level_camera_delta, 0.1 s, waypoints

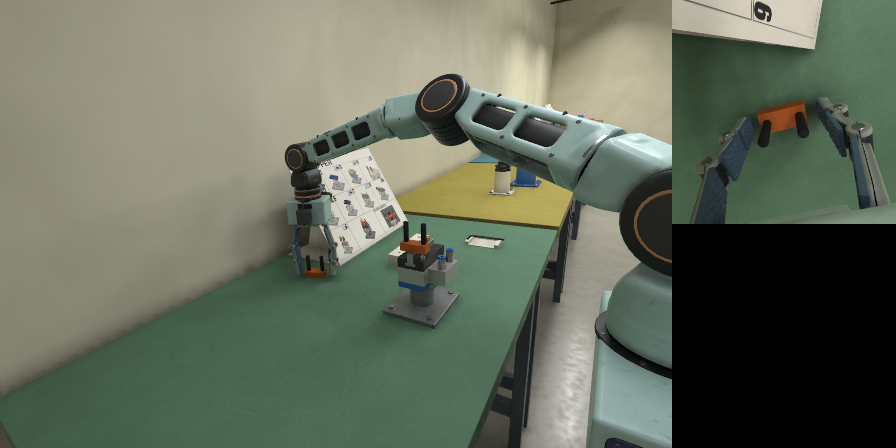R -82 374 848, 0 100 0, 97 0 -25, 76. Base. Camera 400, -2 30 95, 100 8 0

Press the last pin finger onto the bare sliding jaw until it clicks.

R500503500501500501500 B500500500
